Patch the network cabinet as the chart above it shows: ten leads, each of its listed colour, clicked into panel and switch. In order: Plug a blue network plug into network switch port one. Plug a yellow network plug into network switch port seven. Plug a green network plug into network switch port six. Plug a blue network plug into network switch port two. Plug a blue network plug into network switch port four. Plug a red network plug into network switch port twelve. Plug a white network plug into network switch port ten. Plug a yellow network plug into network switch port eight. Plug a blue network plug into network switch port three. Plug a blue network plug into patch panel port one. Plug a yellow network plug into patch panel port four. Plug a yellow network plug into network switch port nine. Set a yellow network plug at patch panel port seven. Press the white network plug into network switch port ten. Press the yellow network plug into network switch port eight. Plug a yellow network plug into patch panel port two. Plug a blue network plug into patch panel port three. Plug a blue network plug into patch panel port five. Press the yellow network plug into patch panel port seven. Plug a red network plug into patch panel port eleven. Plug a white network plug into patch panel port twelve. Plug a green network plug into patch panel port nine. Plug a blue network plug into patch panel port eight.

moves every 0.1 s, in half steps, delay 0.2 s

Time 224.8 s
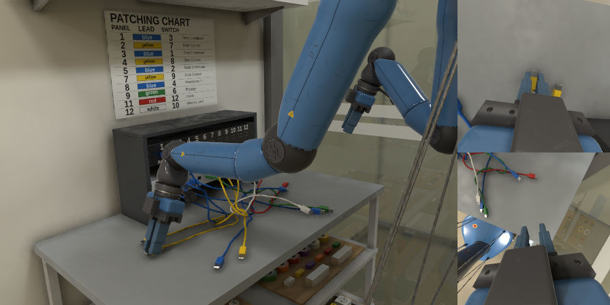C514 R592557539467592521515483597024e628546461 L451608445470591472431500573014e526538410

hold
L500500500500500500515
L500500500500500500510
hold
hold
hold
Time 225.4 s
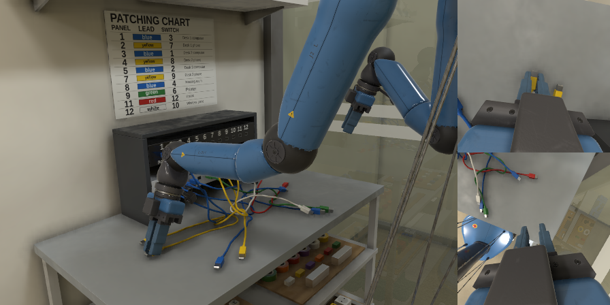C514 R592557539467592521515483597024e628546461 L451608445471591472431500573015e526538410

hold
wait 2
L502498500
L507500505
L511500511
L509498511
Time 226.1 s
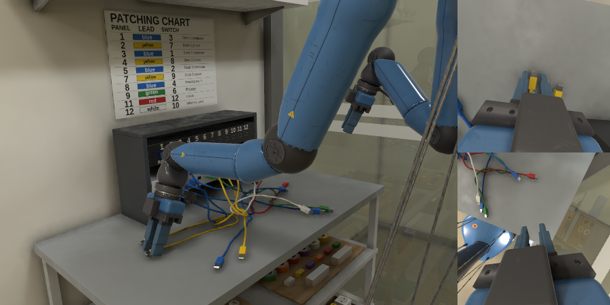C514 R592557539467592521515483597024e628546461 L451608445471591472431500573024e526538410

L509498511
hold
hold
hold
L500500500500500500476
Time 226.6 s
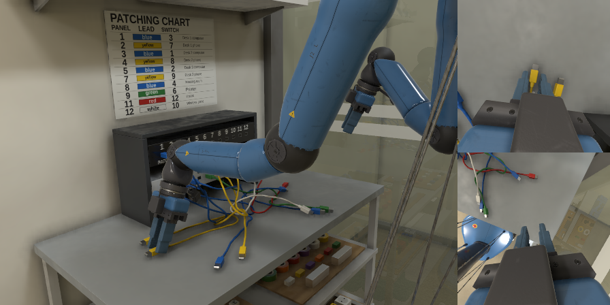C514 R592557539467592521515483597024e628546461 L453608448471591472431500573024e527538410

hold
hold
hold
hold
hold
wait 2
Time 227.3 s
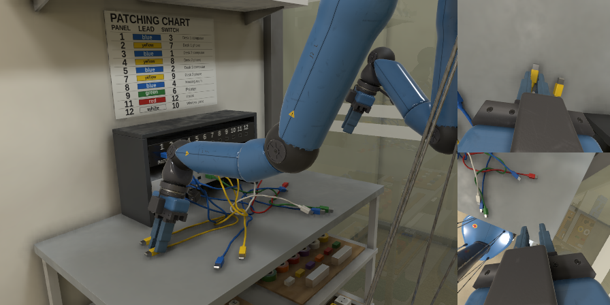C514 R592557539467592521515483597024e628546461 L453608448471591472431500573014e527538410

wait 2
L502472502
L511442505500506500500
L538430516500526500500
L567428524500544500500
L586428528500554500500
L593432533500556498500
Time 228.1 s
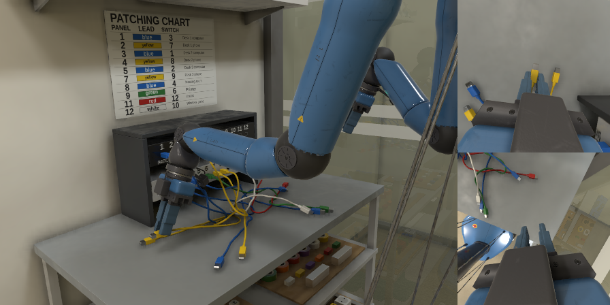C514 R592557539467592521515483597024e628546461 L461593451465591478446499584014e535542405

L594440541500556498500
L593450551498556498500
L588460562498554498500
L583470573500550498500
L582476581500548498500
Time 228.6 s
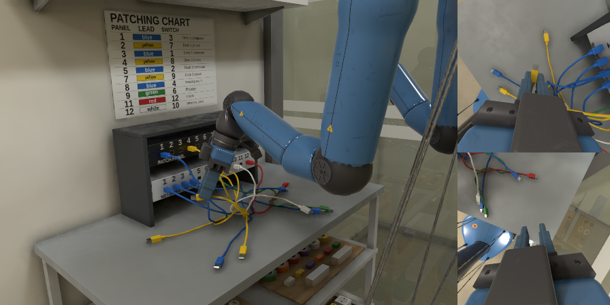C514 R592557539467592521515483597024e628546461 L486578464459591498496500600014e547545397

L581480587500546500500
L579480587502544500500
L577482587502544498500
L571488592500544498500
L562496597500542498500
